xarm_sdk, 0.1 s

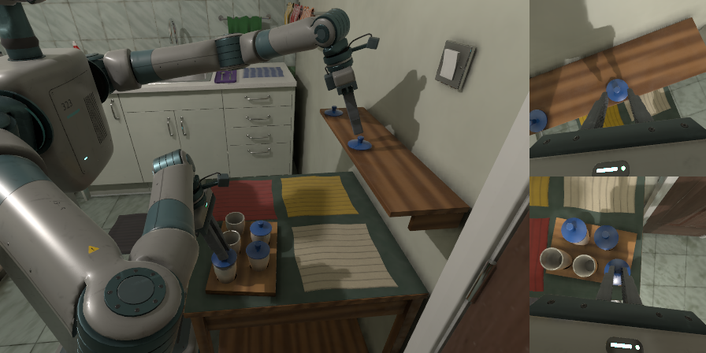R 449 -190 875, 30 -3 -95, -9 -100 0, 17. L 831 10 1115, 36 -8 -93, -21 -98 0, 46. Base. Camera 525 -715 1437, 6 84 -54, 100 -8 -2
right.set_servo_cartesian([449.2, -190.0, 874.7, -179.9, -17.8, -5.2])
right.set_gripper_position(112)
left.set_servo_cartesian([830.9, 10.1, 1114.9, 180.0, -21.9, -12.1])
left.set_gripper_position(304)
base.move(0.0, 0.0, 0.0)

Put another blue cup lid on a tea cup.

right.set_servo_cartesian([449.0, -190.0, 874.7, -179.9, -17.7, -5.2])
right.set_gripper_position(86)
left.set_servo_cartesian([832.0, 9.7, 1112.6, 180.0, -22.0, -12.2])
